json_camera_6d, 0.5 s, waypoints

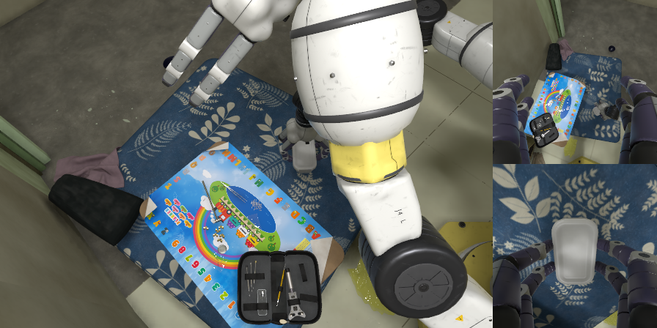R 241 -54 1469, 10 46 88, 100 -5 -8, 90, tips 29 -57 234, 29 59 234, -29 58 234, -29 -58 234. L -55 -230 668, -43 17 88, 47 -79 38, 202, tips 29 117 235, 29 -117 235, -29 -117 235, -29 117 235. Camera 1454, -9 -46 -88
{"right": {"position": [0.241, -0.054, 1.469], "rotation": [-0.005, -0.887, 0.463, 0.995, -0.049, -0.083], "gripper": 0.090, "thumb": [0.029, -0.057, 0.234], "index": [0.029, 0.059, 0.234], "middle": [-0.029, 0.058, 0.234], "ring": [-0.029, -0.058, 0.234]}, "left": {"position": [-0.055, -0.230, 0.668], "rotation": [-0.767, -0.584, -0.266, 0.472, -0.794, 0.383], "gripper": 0.202, "thumb": [0.029, 0.117, 0.235], "index": [0.029, -0.117, 0.235], "middle": [-0.029, -0.117, 0.235], "ring": [-0.029, 0.117, 0.235]}}

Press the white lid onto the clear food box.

{"right": {"position": [0.242, -0.050, 1.477], "rotation": [-0.005, -0.888, 0.460, 0.996, -0.046, -0.078], "gripper": 0.076, "thumb": [0.029, -0.029, 0.228], "index": [0.029, 0.017, 0.224], "middle": [-0.029, 0.016, 0.224], "ring": [-0.029, -0.017, 0.224]}, "left": {"position": [-0.055, -0.230, 0.669], "rotation": [-0.767, -0.584, -0.267, 0.472, -0.794, 0.382], "gripper": 0.202, "thumb": [0.029, 0.117, 0.235], "index": [0.029, -0.117, 0.235], "middle": [-0.029, -0.117, 0.235], "ring": [-0.029, 0.117, 0.234]}}
